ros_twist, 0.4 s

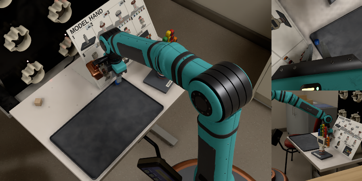R 602 -291 48, -1 0 -100, -86 50 0, 28. Camera 155 405 1089, 26 -52 -81, -90 -44 -1

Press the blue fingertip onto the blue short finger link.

twist: {linear: {x: 0.000, y: -0.001, z: -0.007}, angular: {x: 0.00, y: 0.00, z: 0.00}}
gripper: {position: 0.028}
